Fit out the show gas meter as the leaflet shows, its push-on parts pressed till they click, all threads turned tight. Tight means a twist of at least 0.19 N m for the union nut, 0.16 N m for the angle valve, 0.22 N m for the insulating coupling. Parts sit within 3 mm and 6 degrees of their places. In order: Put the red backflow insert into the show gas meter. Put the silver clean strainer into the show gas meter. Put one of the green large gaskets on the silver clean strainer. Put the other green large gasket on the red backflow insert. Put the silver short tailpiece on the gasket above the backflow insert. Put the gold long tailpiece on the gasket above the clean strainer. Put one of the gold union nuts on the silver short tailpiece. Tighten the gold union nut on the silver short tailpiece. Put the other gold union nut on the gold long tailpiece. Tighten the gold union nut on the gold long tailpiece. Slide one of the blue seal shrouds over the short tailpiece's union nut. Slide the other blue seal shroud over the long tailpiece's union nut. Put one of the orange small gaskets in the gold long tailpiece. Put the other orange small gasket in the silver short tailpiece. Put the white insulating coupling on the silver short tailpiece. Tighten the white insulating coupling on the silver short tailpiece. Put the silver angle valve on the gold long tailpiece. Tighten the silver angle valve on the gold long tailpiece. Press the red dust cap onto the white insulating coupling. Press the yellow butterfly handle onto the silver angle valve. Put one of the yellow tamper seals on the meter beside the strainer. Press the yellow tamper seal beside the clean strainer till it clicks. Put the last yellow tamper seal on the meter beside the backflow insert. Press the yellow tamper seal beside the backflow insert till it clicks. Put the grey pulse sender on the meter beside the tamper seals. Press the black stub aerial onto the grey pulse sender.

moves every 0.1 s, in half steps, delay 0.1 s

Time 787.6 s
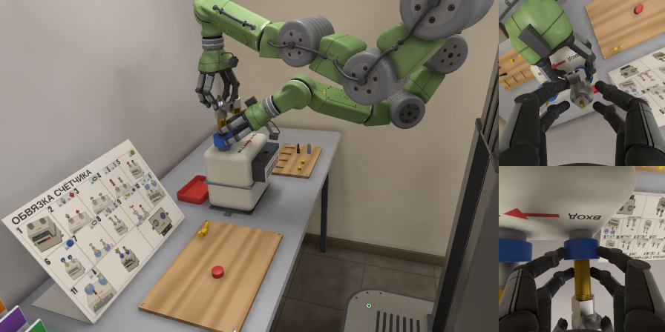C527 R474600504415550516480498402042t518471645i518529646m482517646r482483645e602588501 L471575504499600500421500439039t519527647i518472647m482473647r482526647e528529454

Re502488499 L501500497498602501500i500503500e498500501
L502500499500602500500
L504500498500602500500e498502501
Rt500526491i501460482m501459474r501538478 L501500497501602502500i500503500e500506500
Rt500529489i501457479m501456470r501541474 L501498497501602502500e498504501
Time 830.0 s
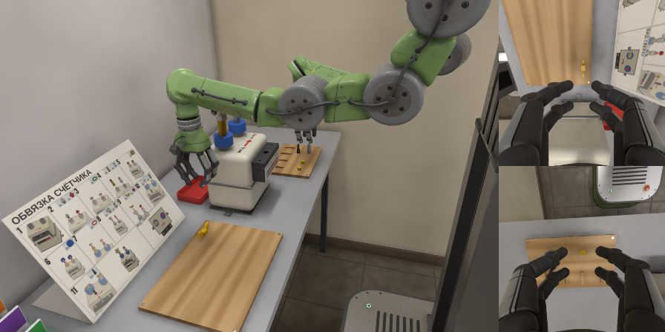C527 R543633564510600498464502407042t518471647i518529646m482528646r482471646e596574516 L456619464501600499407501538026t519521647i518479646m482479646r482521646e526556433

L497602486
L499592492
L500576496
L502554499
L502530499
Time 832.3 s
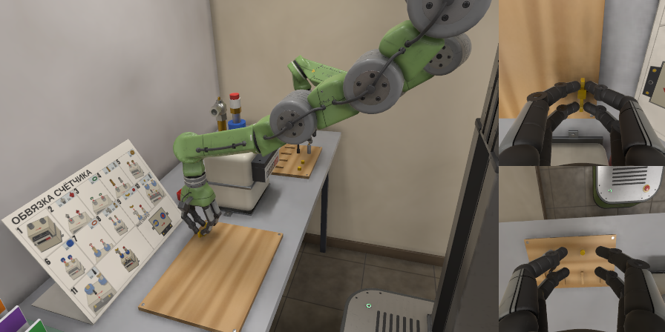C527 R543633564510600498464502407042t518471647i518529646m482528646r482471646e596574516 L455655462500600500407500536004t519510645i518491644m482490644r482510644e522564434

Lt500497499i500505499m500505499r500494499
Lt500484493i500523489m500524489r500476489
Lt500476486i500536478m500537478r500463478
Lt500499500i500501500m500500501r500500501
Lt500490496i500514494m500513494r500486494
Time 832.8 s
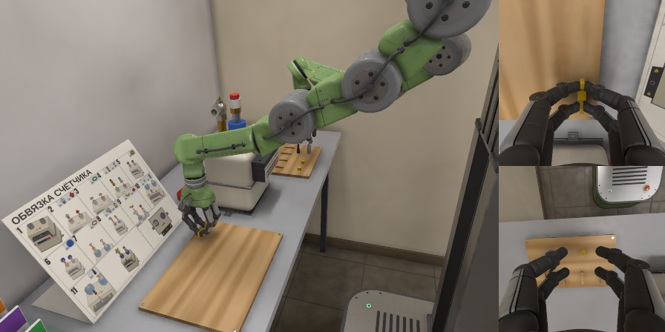C527 R543633564510600498464502407042t518471647i518529646m482528646r482471646e596574516 L455656462500600500407500536000t519508644i518492644m482492644r482508644e521564434

Lt500481489i500527484m500526484r500473484
L504494498t500477486i500532479m500532479r500468478
L504478498r500469479
L502456499
L502430499r500470480
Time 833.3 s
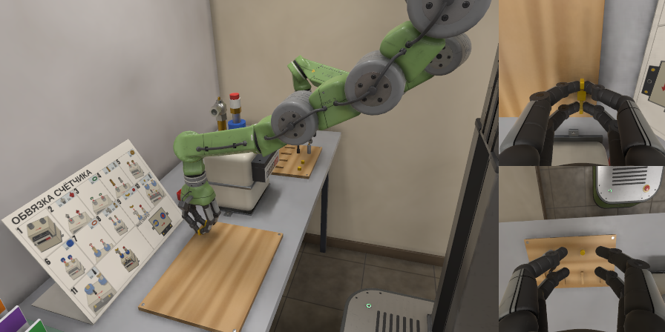C527 R543633564510600498464502407042t518471647i518529646m482528646r482471646e596574516 L455653462500600500407500536000t519508644i518492644m482492644r482507644e522564434

L504410500
L504398505
L505392507499498498500
L506392510
L506392515
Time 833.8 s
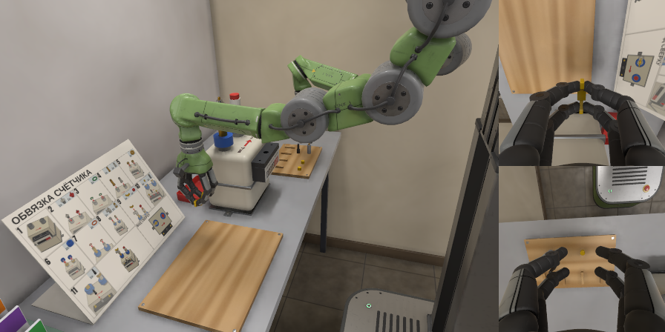C527 R543633564510600498464502407042t518471647i518529646m482528646r482471646e596574516 L456627463499600500406499535000t519508644i518492644m482492644r482507644e527563432

L508392518
L508392520
L513394525
L514394529
L516396534
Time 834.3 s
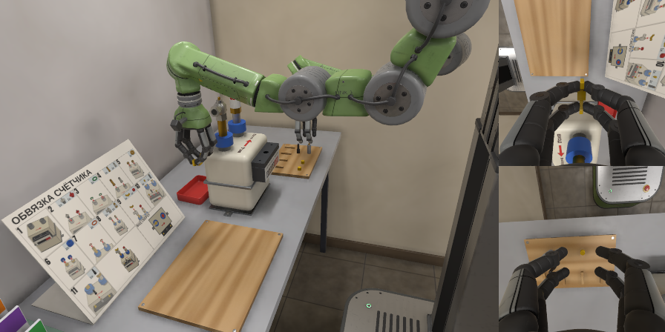C527 R543633564510600498464502407042t518471647i518529646m482528646r482471646e596574516 L458599469499600500406499535000t519507644i518492644m482492644r482507644e527552435

L517398541
L519402546499498498500
L522406554
L527414560
L529422566
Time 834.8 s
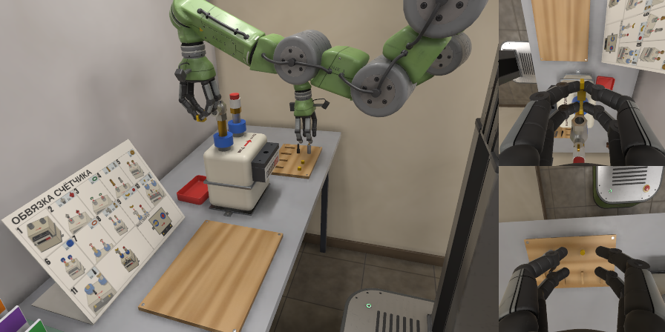C527 R543633564510600498464502407042t518471647i518529646m482528646r482471646e596574516 L463573482500600500406500534000t519507644i518492644m482492644r482507644e526535442

L532432573
L532448578
L529472566
L522496549
L513516527
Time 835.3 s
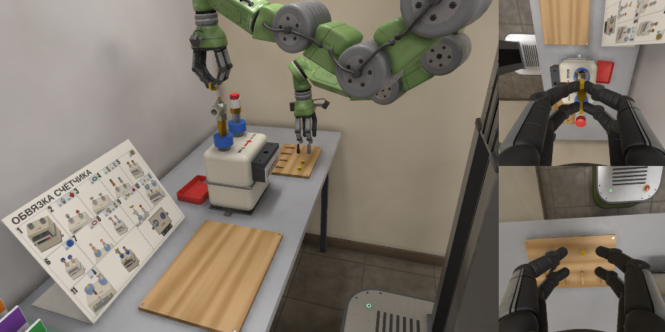C527 R543633564510600498464502407042t518471647i518529646m482528646r482471646e596574516 L470560502500600499406500534000t519507644i518492644m482492644r482507644e526522453

L506526510
L504520498
L503506497
hold
hold
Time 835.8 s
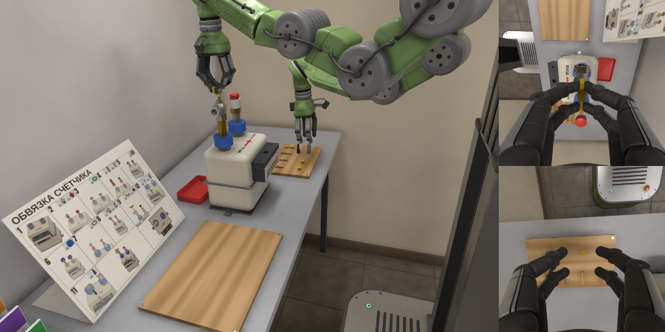C527 R543633564510600498464502407042t518471647i518529646m482528646r482471646e596574516 L471564504500600500406500534000t519507644i518492644m482492644r482507644e527525456

hold
hold
hold
L501498493
hold
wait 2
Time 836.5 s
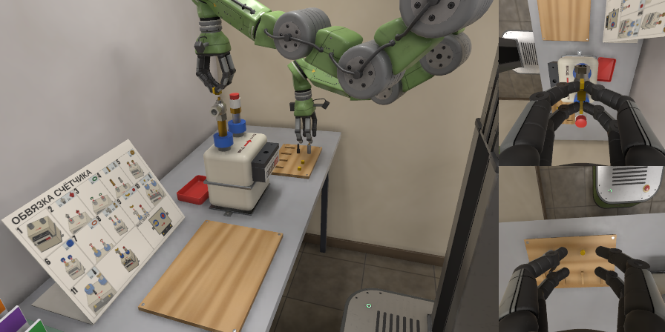C527 R543633564510600498464501407042t518471647i518529646m482528646r482471646e596574516 L471564504500600500406500534000t519507644i518492644m482492644r482507644e527525455

L501500497
L501502497
L502504495
L502508495
L501508497
L501506497
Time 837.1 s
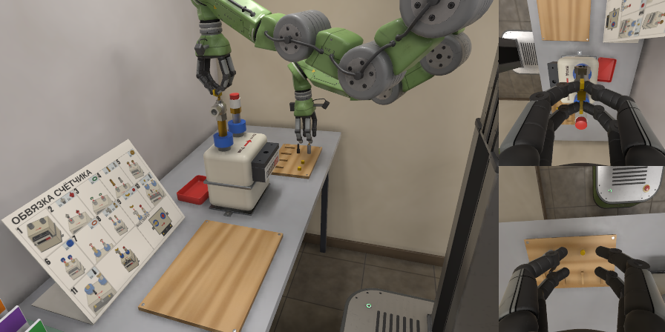C527 R543633564510600498464501407042t518471647i518529646m482528646r482471646e596574516 L471566504500600500406500534000t519507644i518492644m482492644r482507644e527526455

L503504497
L503506497
L503506497
L501506497
L501504497
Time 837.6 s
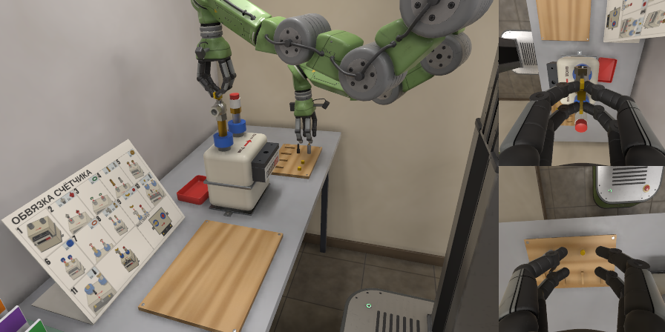C527 R543633564510600498464501407042t518471647i518529646m482528646r482471646e596574516 L471568504500600500406500534000t519507644i518492644m482492644r482507644e527528455

L502506495
L502506495
L502508495
L502510495
L502514495
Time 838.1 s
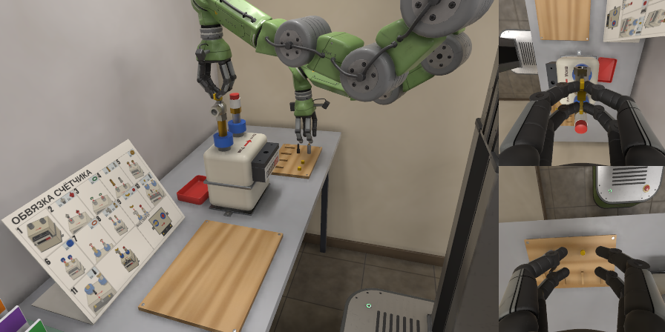C527 R543633564509600498464501407042t518471647i518529646m482528646r482471646e596574516 L472568504500600500406500534000t519507644i518492644m482492644r482507644e527529455

L502516495
L502520495m500530481
L502522495
L502526495497502499500
hold
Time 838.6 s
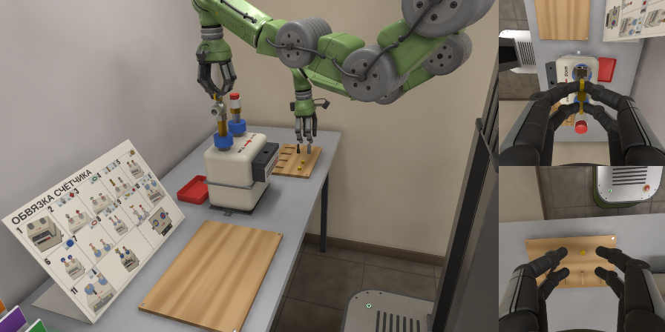C527 R543632564509600498464501407042t518471647i518529646m482528646r482471646e596574516 L472569504499600501406499534000t519507644i518492644m482492644r482507644e527530455

hold
hold
R494508485t500506500i500495500m500495500r500505500 L502518495t500489495i500517492m500517492r500483492
R489518472501498502500t500510500i500490500m500490500r500510500 L502510495t500501500i500501500m500501500r500499500
R482526457t500508498i500488497m500488497r500512497 L502494495i500499500m500499500r500501500
R477530449499498503500t500501500i500499500m500499500r500501500 L501476493t500501500i500499500m500499500r500501500
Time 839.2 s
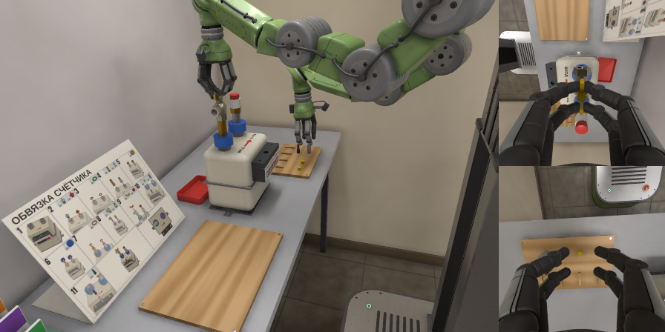C527 R542635561509600498464502407033t518476647i518525646m482525646r482475646e597576515 L472569504499600500406499535001t519508644i518492644m482492644r482508644e527530455

R481540454500498504500t500502501i500498501m500498501r500502501e507512486 L501450491
R490544465500498504500t500509498i500489497m500489497r500511497e506512489 L501434487
R500542478t500522490i500470486m500470486r500530486e504512494 L501448476t500502500i500498500m500499500r500501500
R502534490499498503500t500501500i500499500m500499500r500500501e501510497 L495472461t500504501i500496501m500497501r500504501
R501518497t500492503i500510504m500510504 L487500443t500504502i500495502m500496502r500505502
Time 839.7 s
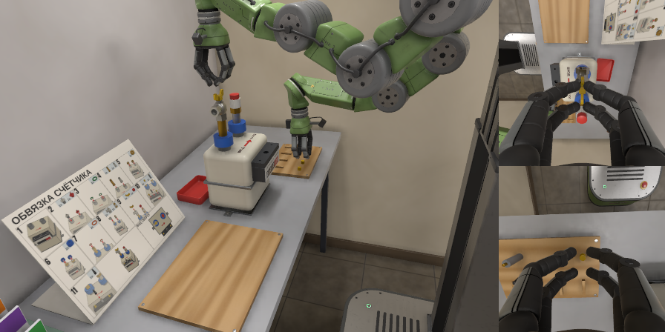C527 R537646551508600498466501406004t518489643i518509642m482508642r482491642e598579511 L471558501499600500406499535004t519510645i518490644m482490644r482510644e527521454

R501506497 L483524427t500503502m500496502
L482542419t500502501m500497502
R501498497 L483554416m500498501r500502501
L484560420t500501500
L484562424i500499500m500499500
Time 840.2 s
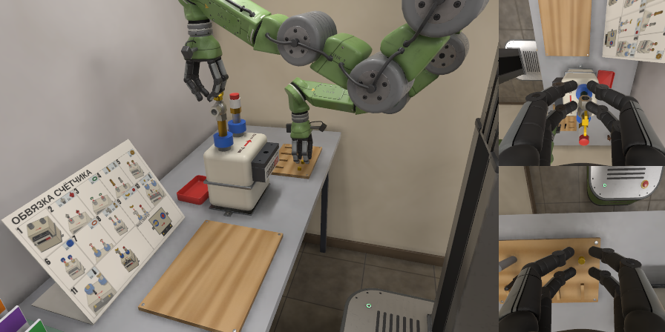C527 R537648551507600497466500406021t518481646i518518646m482518646r482482647e598580511 L466565483499600500406500535013t519515647i518485646m482486646r482515646e528528443

L485558433
L488552440
L492540454
L493528466
L497514482
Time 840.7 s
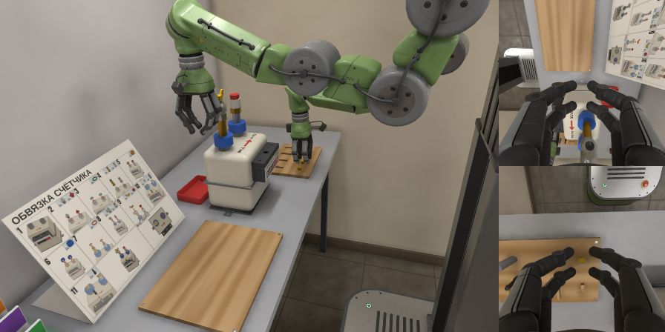C527 R537648551507600497466500406021t518481646i518518646m482518646r482482647e598580511 L462580466500600500406500535014t519515647i518485646m482485646r482515647e529539433

hold
hold
hold
hold
hold
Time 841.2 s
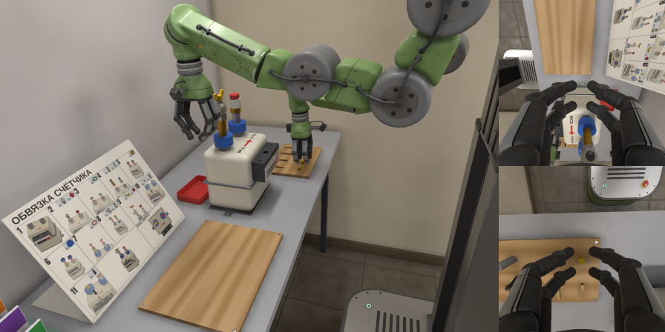C527 R537648551507600497466500406021t518481646i518518646m482518646r482482647e598580511 L462582464500600499406500535014t519515647i518485646m482485646r482515647e529541432

R501498497 L504498500
hold
hold
hold
R504516498
R506532500
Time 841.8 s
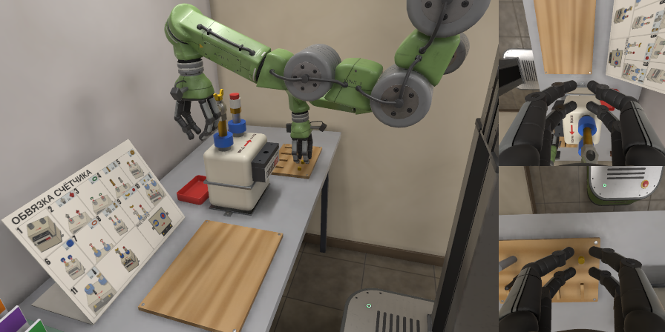C527 R537648551507600498466500406021t518481646i518519646m482518646r482482647e598580511 L462582464500600499406500535014t519515647i518485646m482485646r482515647e530541433

R504532500
R502524499501502502500
R502518499
R502514499t500502500i500498500m500498500r500503500
R501510497t500505500i500496500m500496500r500505500
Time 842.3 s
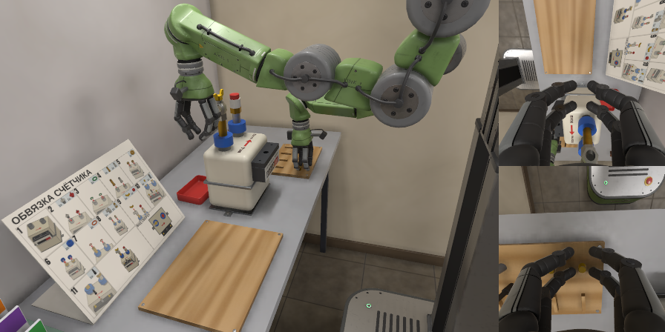C527 R538656551506600498465500406021t518481646i518519646m482518646r482482647e598582511 L462582464500600499406500535014t519515647i518485646m482485646r482515647e529541433

R502506499r500505499
Rt500505500i500496500m500496500r500506499
Rt500505500i500496500m500496500r500505500
Ri500496500m500501500r500499500
Rt500505500i500496500m500501500r500499500
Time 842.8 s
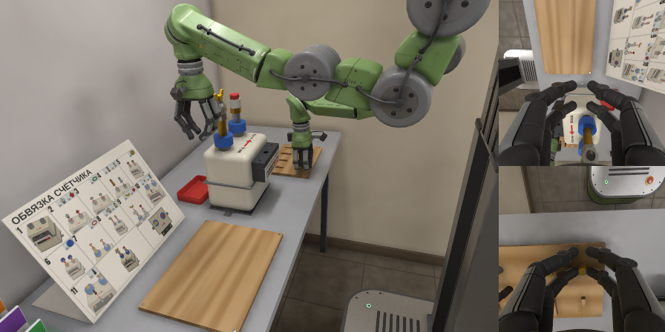C527 R538657551506600498465500406009t518489646i518513646m482515647r482487647e599582511 L462582464500600499406500535014t519515647i518485646m482485646r482515647e529541433

Rt500505500i500496500
Ri500496500
Rt500504500i500496500
Rt500502500i500496500
Rt500501500i500498500m500499500r500501500
Rt500504498i500494498m500494498r500507498
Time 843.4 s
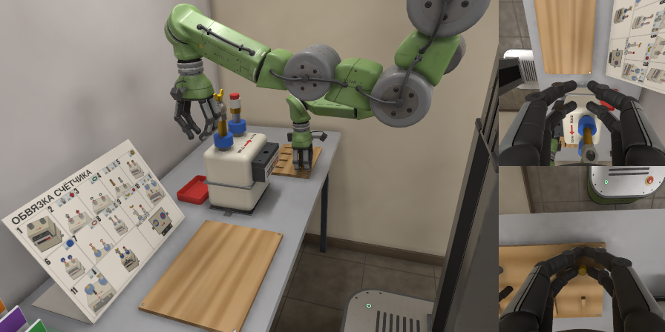C527 R538657551506600498465500406000t518495647i518508647m482516647r482486647e599582511 L462582464500600499406500535014t519515647i518485646m482485646r482515647e529541433

hold
Rr500506498
hold
hold
R501478497
R500456494
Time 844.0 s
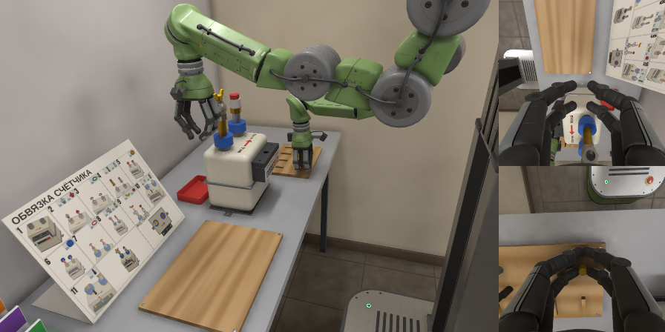C527 R538657551506600498465500406000t518495646i518508647m482514646r482488646e599582511 L462582464500600499406500535014t519515647i518485646m482485646r482515647e529541433

R495434483
R489420468
R483416449
R478420436i500496497
R474426426
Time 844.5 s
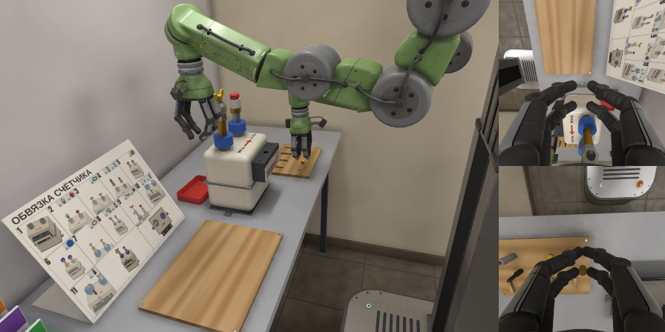C527 R536640544505600498465500406000t518495646i518508647m482514646r482488646e600578509 L462582464500600499406500535014t519515647i518485646m482485646r482515647e529541433

R470430422497500499500t500503498i500496498
R468436418
R466440417498500501500t500502499
R462442414496500502500
R460446413
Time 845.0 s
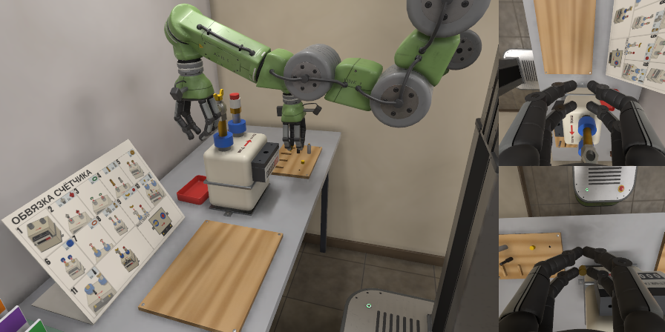C527 R527622524505600498466500406000t518495646i518508646m482514646r482488646e598573506 L462582464500600499406500535014t519515647i518485646m482485646r482515647e529541433

R457450412
R453456413498500501500
R446462416
R441472425
R443486446
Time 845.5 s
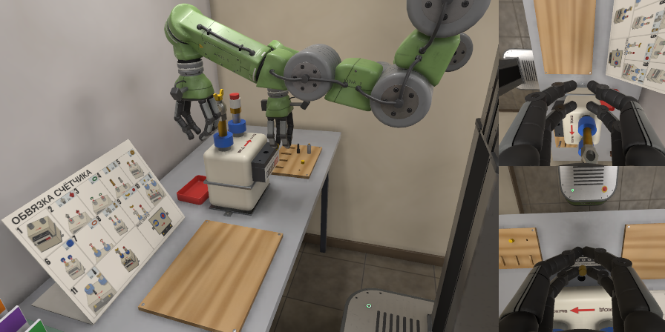C527 R514609500505600497465499406000t518495646i518508646m482514646r482488646e586567502 L462582464500600499406500535014t519515647i518485646m482485646r482515647e529541433

R450502469
R467516488
R483524501 L503498501
R495516504
R502504504499500503500
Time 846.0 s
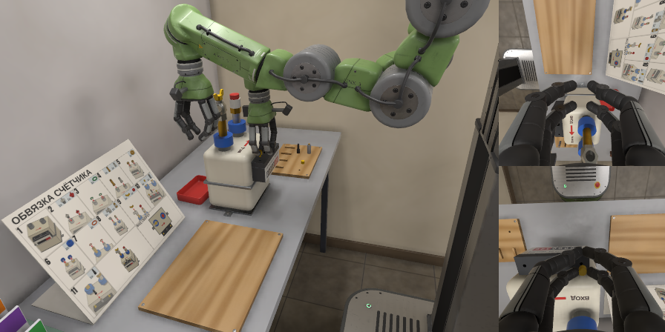C527 R503611492505600497466499406000t518495646i518508646m482514646r482488646e574567499 L462582464500600499406500535014t519515647i518485646m482485646r482515647e530541433

hold
hold
R502500499
hold
R503500501
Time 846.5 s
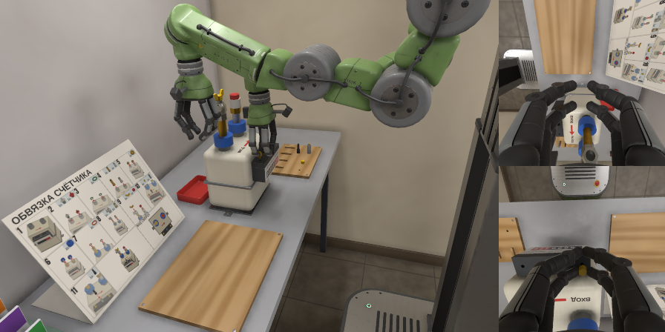C527 R503611493504600497466498406000t518495646i518508646m482514646r482488646e575568500 L462582464500600499406500535014t519515647i518485646m482485646r482515647e529541433

R503502503
R503504501
R502506499i500496498
R502506499
R503508501
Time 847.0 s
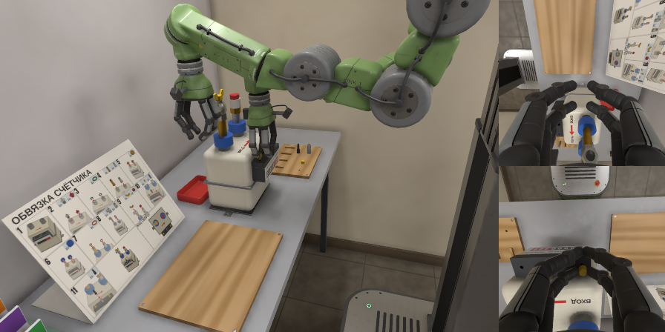C527 R503613493504600496466498406000t518495646i518508646m482514646r482488646e575568500 L462582464500600499406500535014t519515647i518485646m482485646r482515647e529541433

R503508501
R503508501
R502506499i500497499
R502506499
hold
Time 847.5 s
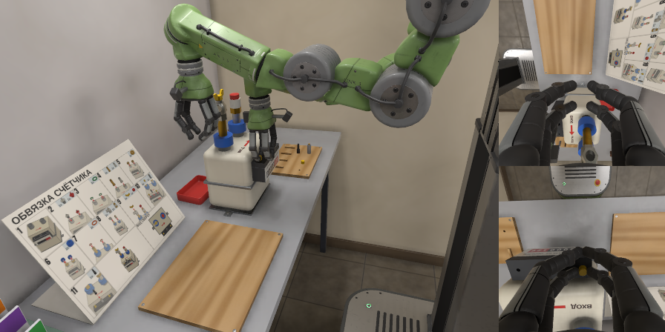C527 R503615493504600496466498406000t518495646i518508646m482514646r482488646e575569500 L462582464500600499406500535014t519515647i518485646m482485646r482515647e529541433

hold
Rt500502499
Rt500498499i500500499m500497499r500503499
R503498501t500492500i500506500m500501500r500498500
Rt500488500i500510500m500502500r500496500
Ri500509501m500502500r500495500
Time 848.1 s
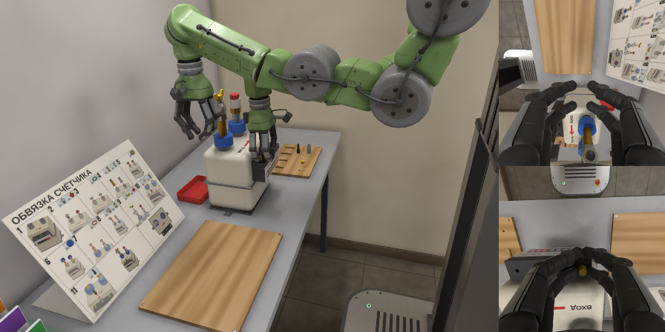C527 R503615493504600497466498406001t518492646i518509646m482515646r482487646e575570500 L462582464500600499406500535014t519515647i518485646m482485646r482515647e529541433

R502496499m500502500
R501486497r500498500
R501476497
R502480499i500499500
hold
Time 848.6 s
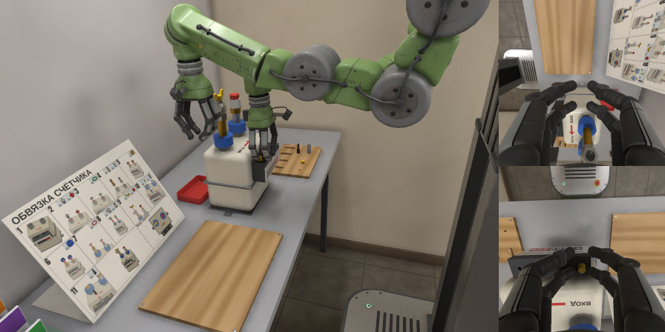C527 R502613493504600496465498406019t518482646i518517647m482517646r482483646e575568500 L462582464500600499406500535014t519515647i518485646m482485646r482515647e529541433

R502498499
hold
Rt500502500i500498500m500498500r500502500
Rt500504500i500495500m500496500r500505500
R503500501
Rt500504500i500495500m500496500r500505500
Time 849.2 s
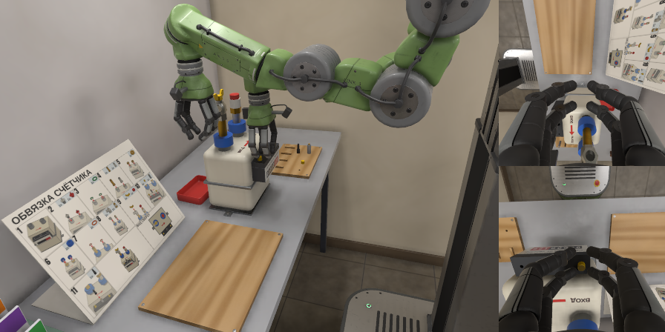C527 R502612492504600497466498406013t518485646i518514647m482515646r482485647e575568500 L462582464500600499406500535014t519515647i518485646m482485646r482515647e529541433

R502500499t500504500i500495500m500496500r500505500
R502502499i500495500m500496500r500505500
R502506499t500504500i500495500m500496500r500505500
R503508501t500504500i500495500m500495500r500505500
R504510500r500501500
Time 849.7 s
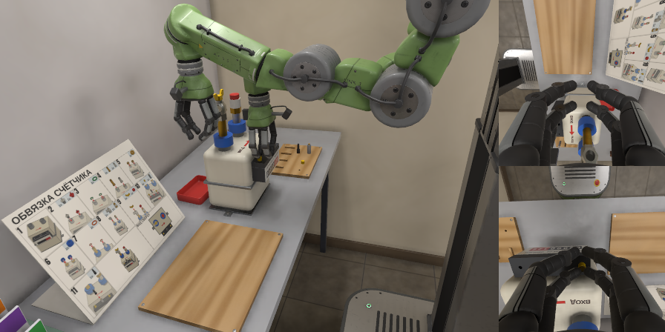C527 R502613493504600497465498406000t518491646i518507647m482510646r482491647e575568500 L462582464500600499406500535014t519515647i518485646m482485646r482515647e529541433

R506514500t500504500m500495500
R506520500t500501500i500497499m500498499r500503499
R506524500t500504498i500492496m500492497r500508497
R509528501t500502498i500494497m500495498r500507498 L500500500
hold
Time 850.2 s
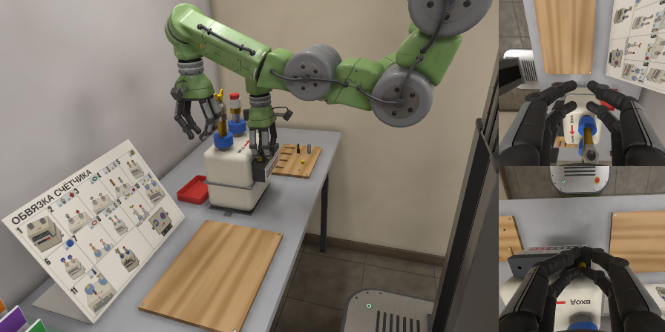C527 R502613493502600497465498406000t518493646i518505647m482508646r482491646e575569500 L462581464500600499406500535014t519515647i518485646m482485646r482515647e529541433

Rt500502499
hold
hold
R506504500t500502499i500497498m500496499r500505499
R505484502t500497500i500504499m500501500r500499500
R509464511t500492500i500511500m500507500r500492500
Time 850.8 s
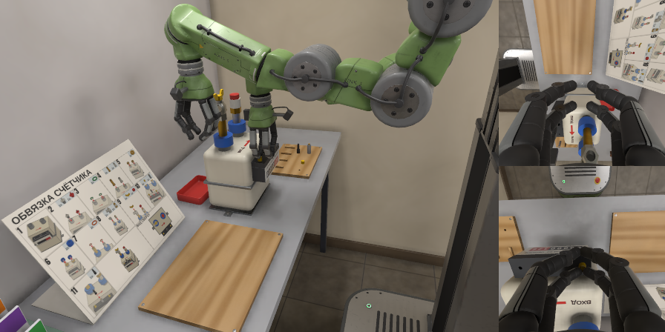C527 R503613493503600497466498406000t518492646i518505646m482509646r482492646e575569500 L462582464500600499406500535014t519515647i518485646m482485646r482515647e529541433

R514450524t500490501i500513501m500510501r500489501
R528462547m500509501
R539480568
R546500585t500499500r500498500
R547516593501500497500
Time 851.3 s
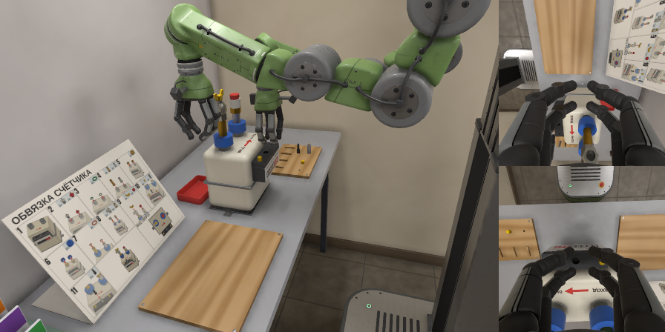C527 R509605505504600496466498406020t518482647i518518647m482518647r482482647e579565503 L462581464500600500406500535014t519515647i518485646m482485646r482515647e529541433

R550528594
R550534590
R551540587
R549544588
R551548587503500497500
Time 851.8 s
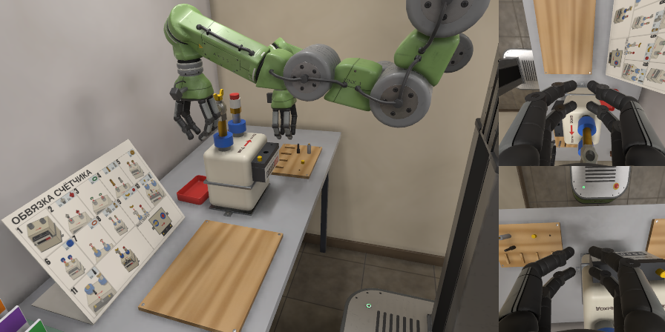C527 R522614530505600496465498406021t518482647i518518647m482519647r482482647e590569509 L462582464500600499406500535014t519515647i518485646m482485646r482515647e529541433

R548550584
R546556580
R545560579
R544564575
R542568569
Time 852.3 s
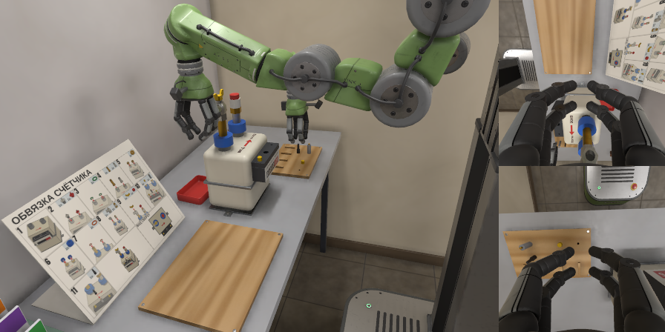C527 R535629552506600496466499406021t518482647i518518647m482519647r482482647e595575513 L462582464500600499406500535014t519515647i518485646m482485646r482515647e529541433

R536570556
R528568542
R518558523
R509542507
R503522501
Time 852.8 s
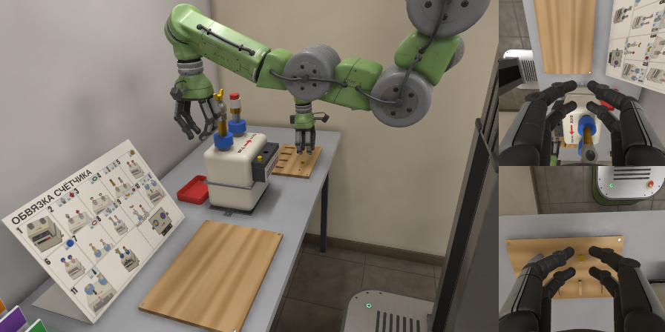C527 R542646564506600496466499406021t518482647i518518647m482519647r482482647e597580516 L462582464500600499406500535014t519515647i518485646m482485646r482515647e529541433

R502506499
R501498497502500499500
hold
hold
R504516498
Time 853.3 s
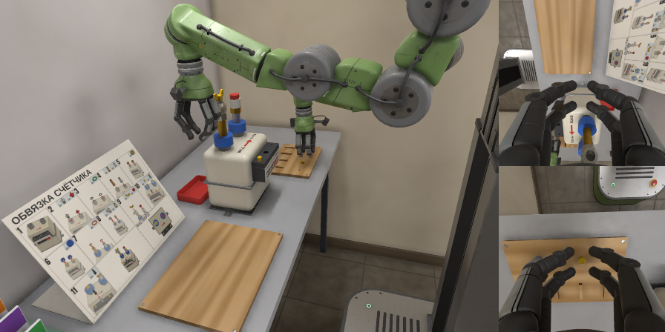C527 R542648564507600497466500406021t518482647i518518647m482519647r482482647e597581516 L462582464500600499406500535014t519515647i518485646m482485646r482515647e529541433

R506532500
R504532498501498502500
R500524500
R502518499
R502514499t500503500i500496500m500496500r500503500
